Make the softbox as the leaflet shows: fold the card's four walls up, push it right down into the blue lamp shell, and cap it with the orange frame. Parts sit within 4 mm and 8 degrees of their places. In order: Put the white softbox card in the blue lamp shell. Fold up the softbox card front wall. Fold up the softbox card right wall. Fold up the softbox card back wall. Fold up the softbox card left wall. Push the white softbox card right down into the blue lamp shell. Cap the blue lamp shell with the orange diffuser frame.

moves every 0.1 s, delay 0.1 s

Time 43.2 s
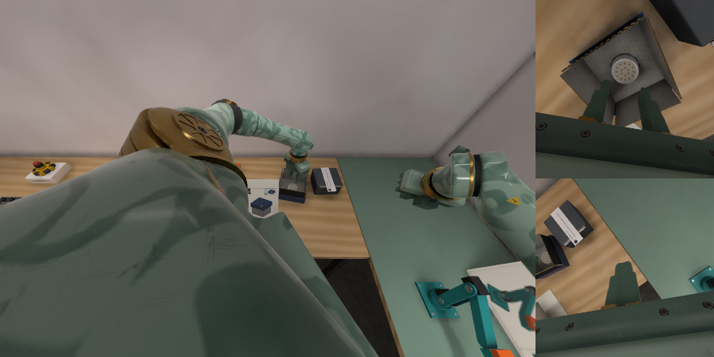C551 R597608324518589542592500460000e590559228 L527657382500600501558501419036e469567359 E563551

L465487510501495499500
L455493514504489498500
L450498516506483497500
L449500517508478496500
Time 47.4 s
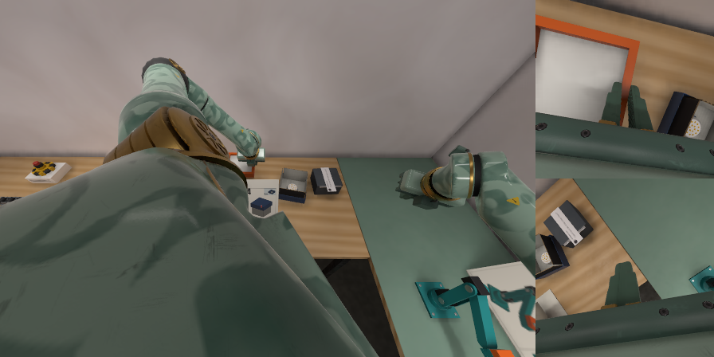C551 R597608324518589542592500460000e590559228 L488652396501591542600500498011e444548357 E563551

L551494484501505500500
L551495484500505500500
L551496484500505500500
L551496484500504499500
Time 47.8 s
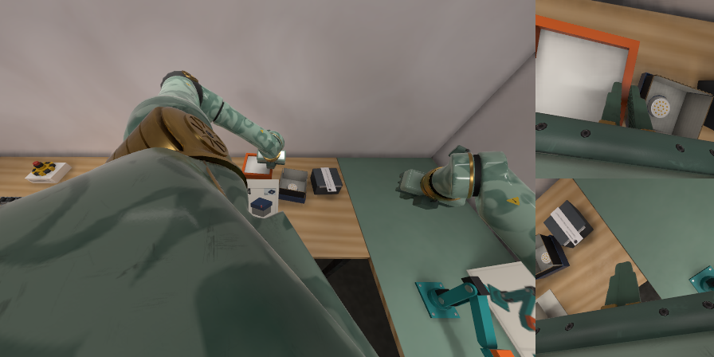C551 R597608324518589542592500460000e590559228 L509650390503591542600500491011e452557359 E563551

L551497484500504499500
L550498484501505500500
L550502483501505500500
L548504485500504500500e537520497
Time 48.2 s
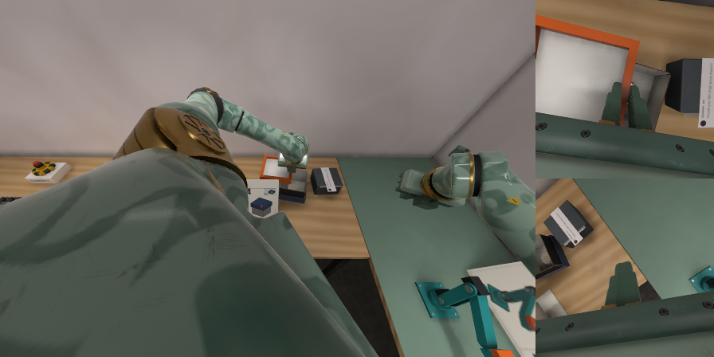C551 R597608324518589542592500460000e590559228 L533650383507590542599500484011e465567359 E563551

L538508488500503500500
L525510492
L511507495
L503502498
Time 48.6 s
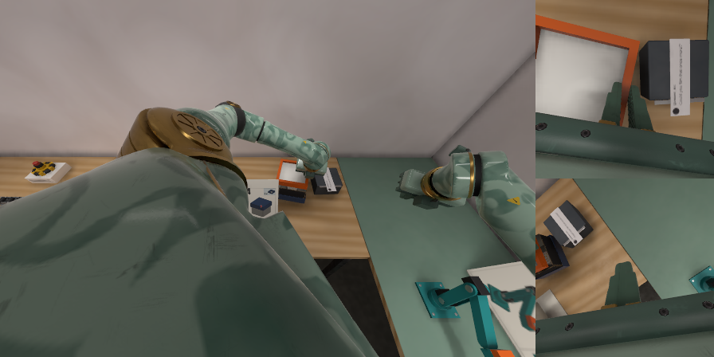C551 R597608324518589542592500460000e590559228 L544653380508591542598500481011e475572357 E563551

hold
hold
L498502498499500497500
L496504496498500494500
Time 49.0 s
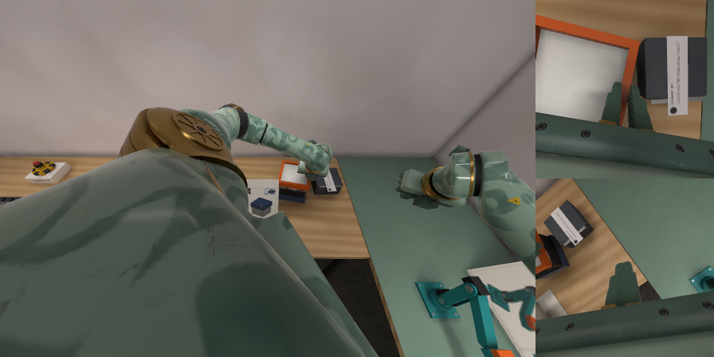C551 R597608324518589542592500460000e590559228 L545653379509591541598498481011e474572357 E563551

L497506497498500495500
L499507499
L500508499
L500508499
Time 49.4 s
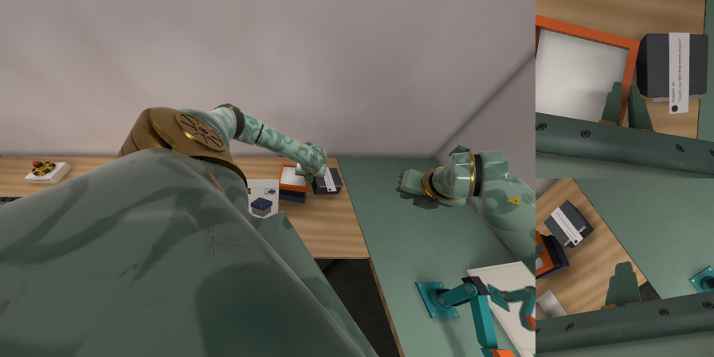C551 R597608324518589542592500460000e590559228 L544656379513591540598494481011e473573357 E563551

L500508499
L499507500
L499504499
hold
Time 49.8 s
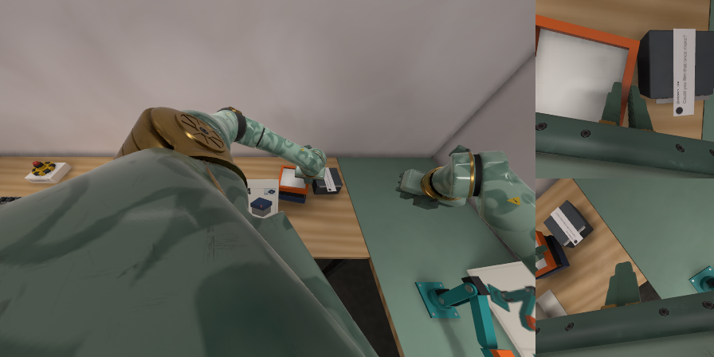C551 R597608324518589542592500460000e590559228 L544659379513591540598494481011e474574356 E563551

hold
hold
L500502499
L500503500
hold
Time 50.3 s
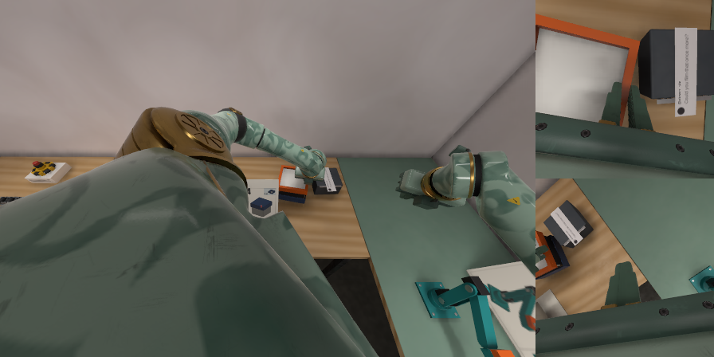C551 R597608324518589542592500460000e590559228 L544660379513591540598495481011e474575356 E563551

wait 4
L501499499
L502499499
L502501499
L501502499
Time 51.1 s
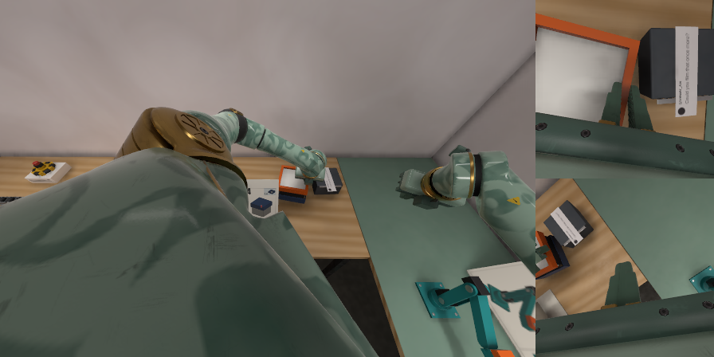C551 R597608324518589542592500460000e590559228 L544660379512591540598495481011e475575356 E563551

hold
hold
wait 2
L500499500
hold
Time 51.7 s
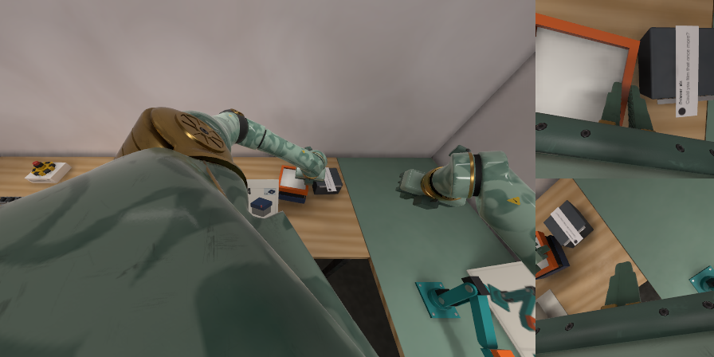C551 R597608324518589542592500460000e590559228 L544660379512591540598495481011e475575356 E563551

L500499500500500498515
hold
hold
hold
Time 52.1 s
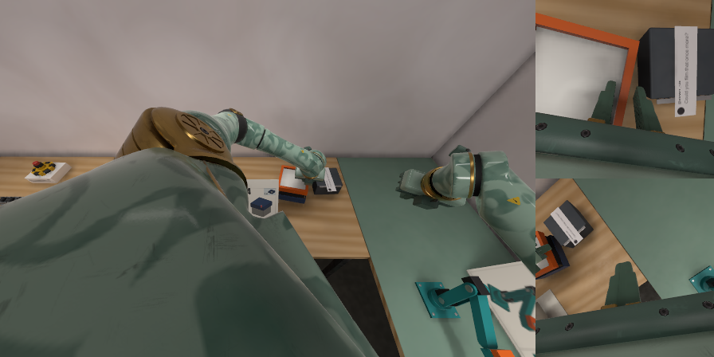C551 R597608324518589542592500460000e590559228 L544660379514591540598493481026e474575356 E563551

L500498499
L500492499
L500483499
L498468497
L497456493
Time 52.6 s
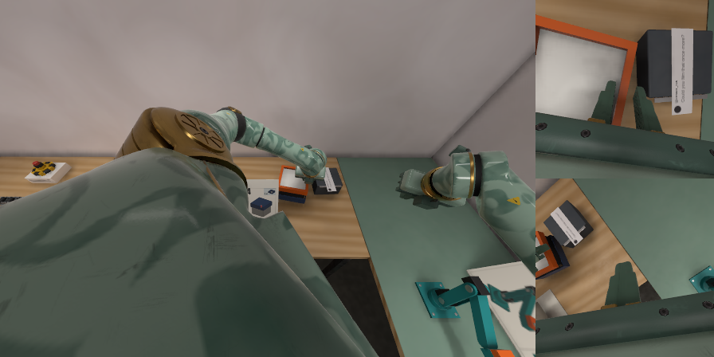C551 R597608324518589542592500460000e590559228 L544653378514591540598493481026e472571357 E563551

L495452487
L494456483
L494464484
L495473489
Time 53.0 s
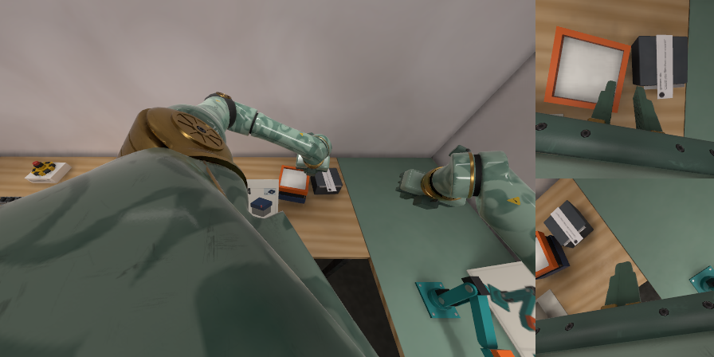C551 R597608324518589542592500460000e590559228 L543637373514590540598493481026e467564360 E563551

L497485494
hold
hold
hold
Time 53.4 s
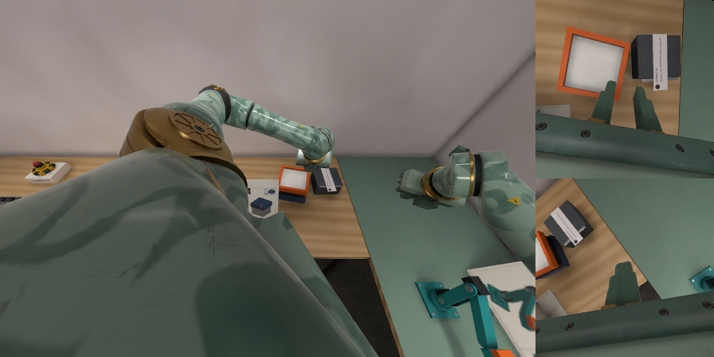C551 R597608324518589542592500460000e590559228 L542632371514591540598493481026e466562361 E563551

hold
hold
hold
hold
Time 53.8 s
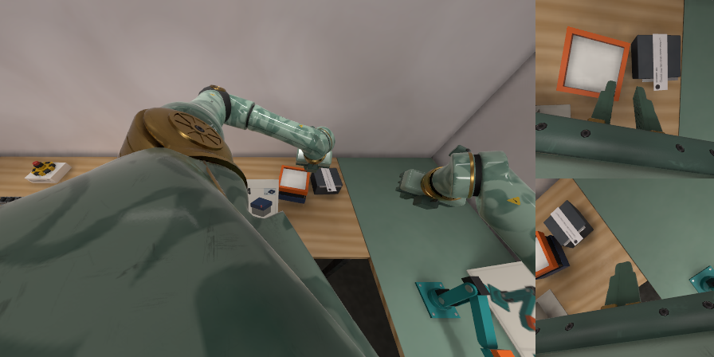C551 R597608324518589542592500460000e590559228 L542632371514591540598493481026e466562361 E563551

hold
hold
hold
hold
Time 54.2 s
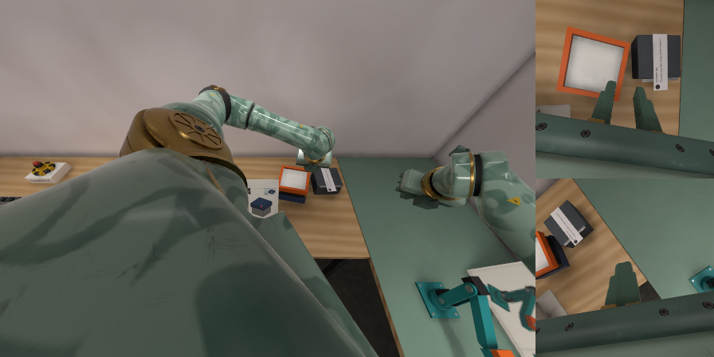C551 R597608324518589542592500460000e590559228 L542632371514591540598493481026e466562361 E563551

done
